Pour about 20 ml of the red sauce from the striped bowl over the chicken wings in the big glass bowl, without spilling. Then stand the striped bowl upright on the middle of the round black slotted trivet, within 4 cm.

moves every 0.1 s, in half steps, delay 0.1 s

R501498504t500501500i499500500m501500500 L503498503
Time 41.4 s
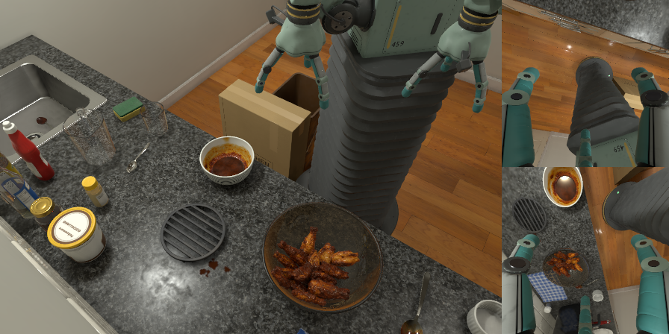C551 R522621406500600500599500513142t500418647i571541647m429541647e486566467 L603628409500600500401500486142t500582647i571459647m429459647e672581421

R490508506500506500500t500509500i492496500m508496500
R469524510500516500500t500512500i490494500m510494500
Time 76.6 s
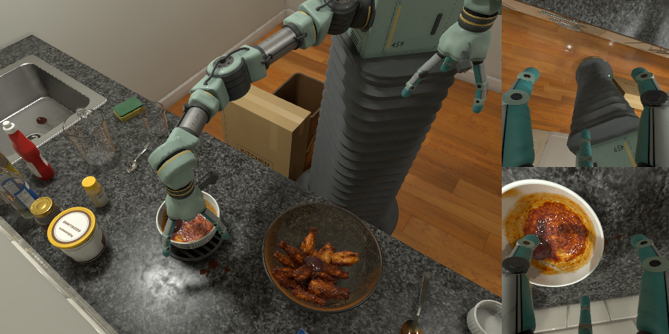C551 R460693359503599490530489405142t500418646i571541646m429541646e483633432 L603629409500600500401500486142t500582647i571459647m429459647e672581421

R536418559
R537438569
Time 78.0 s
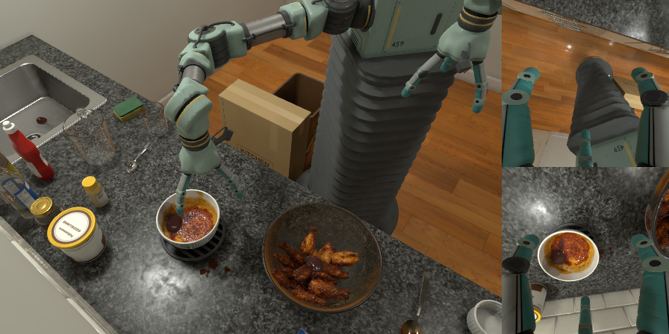C551 R469675376503599490530489405142t500418646i571541646m429541646e471626452 L603629409500600500401500486142t500582647i571459647m429459647e672581421

hold
R501498502
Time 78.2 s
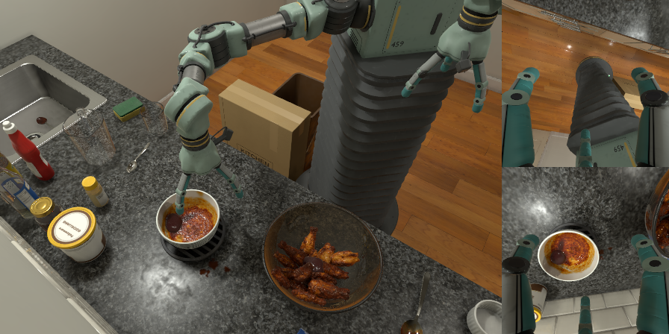C551 R469675376503599490530489405142t500418646i571541646m429541646e471626452 L603629409500600500401500486142t500582647i571459647m429459647e672581421

R501498502
hold
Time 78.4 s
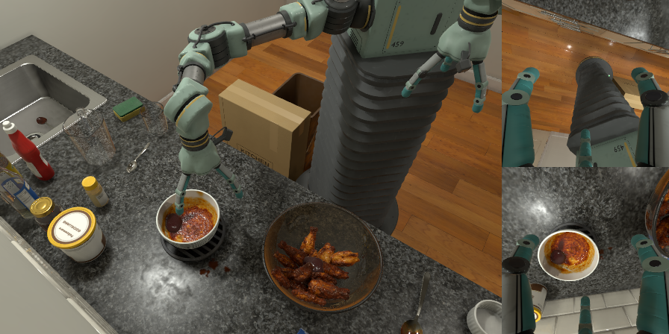C551 R469675376503599490530489405142t500418646i571541646m429541646e471626452 L603629409500600500401500486142t500582647i571459647m429459647e672581421

hold
hold
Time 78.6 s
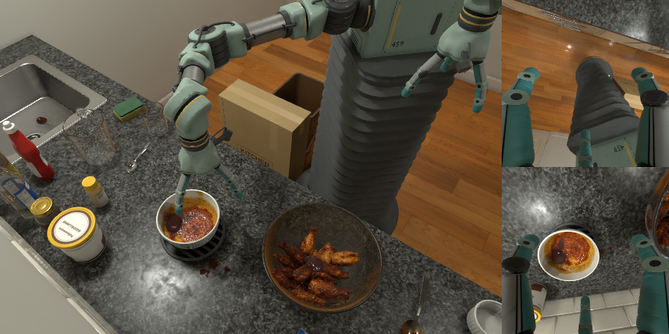C551 R469675375503599490530489405142t500418646i571541646m429541646e471626452 L603629409500600500401500486142t500582647i571459647m429459647e672581421

hold
hold
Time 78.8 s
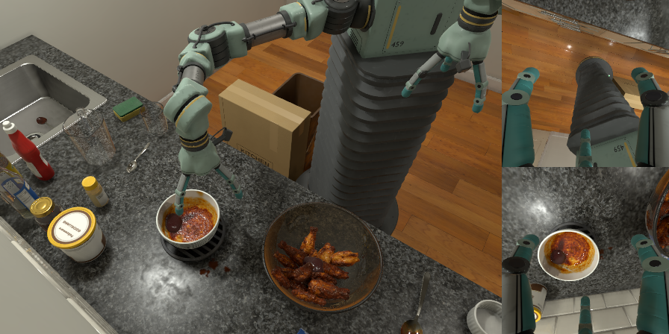C551 R469675375503599490530489405142t500418646i571541646m429541646e471626452 L603629409500600500401500486142t500582647i571459647m429459647e672581421

hold
hold
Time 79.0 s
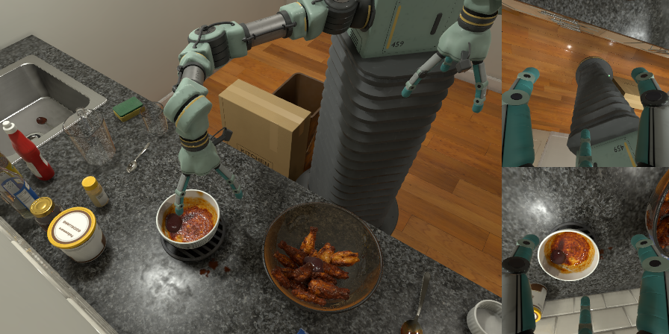C551 R469675375503599490530489405142t500418646i571541646m429541646e471626452 L603629409500600500401500486142t500582647i571459647m429459647e672581421

hold
hold
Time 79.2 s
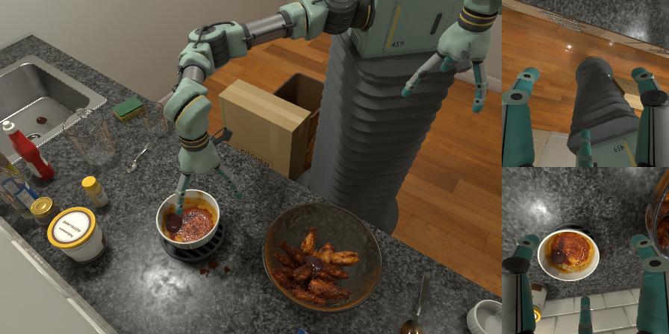C551 R469675375503599490530489405142t500418646i571541646m429541646e471626452 L603629409500600500401500486142t500582647i571459647m429459647e672581421

hold
hold
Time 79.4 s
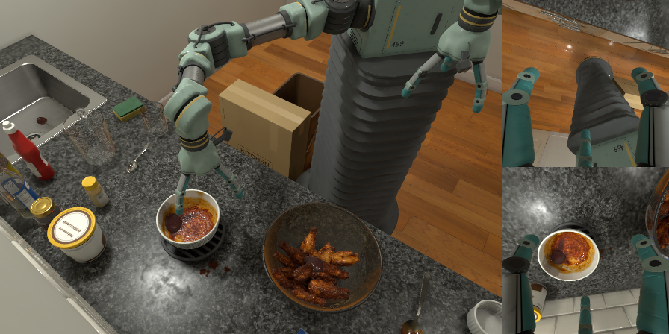C551 R469675375503599490530489405142t500418646i571541646m429541646e471626452 L603629409500600500401500486142t500582647i571459647m429459647e672581421

hold
hold
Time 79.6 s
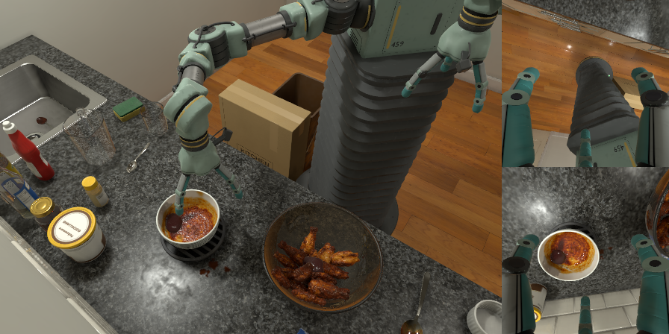C551 R469675375503599490530489405142t500418646i571541646m429541646e471626452 L603629409500600500401500486142t500582647i571459647m429459647e672581421

hold
hold
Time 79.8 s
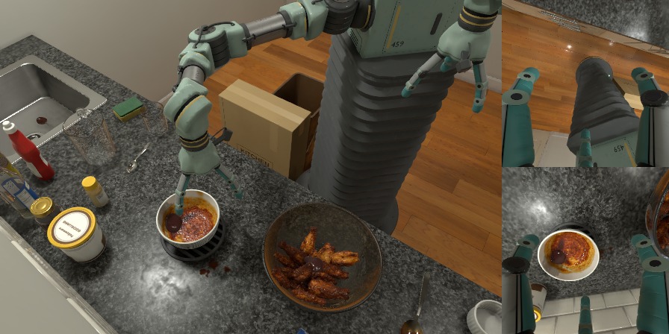C551 R469675375503599490530489405142t500418646i571541646m429541646e471626452 L603629409500600500401500486142t500582647i571459647m429459647e672581421

done
